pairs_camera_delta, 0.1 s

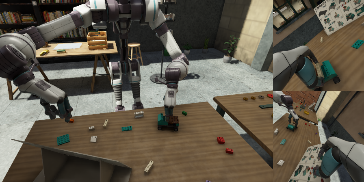R -300 100 624, 0 86 52, 96 13 -23, 26, tips 22 26 153, 22 90 155, 9 54 92. L 188 149 986, 1 86 52, 11 -51 85, 36, tips 22 -20 153, 22 -98 154, 9 -56 79. Base. Camera 723, -1 -86 -52

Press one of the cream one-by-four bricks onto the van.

R: position x=+0 y=+0 z=+0 grip=-1 thumb thumb_x=+0 thumb_y=+0 thumb_z=+0 index index_x=+0 index_y=+0 index_z=+0 middle middle_x=+0 middle_y=+0 middle_z=-1 | L: position x=-1 y=+5 z=+3 rotation rx=+0.0 ry=+0.2 rz=+0.2 grip=-15 thumb thumb_x=+2 thumb_y=-26 thumb_z=-5 index index_x=+3 index_y=+27 index_z=-5 | base forward=+0 left=+0 turn_left=+0.0
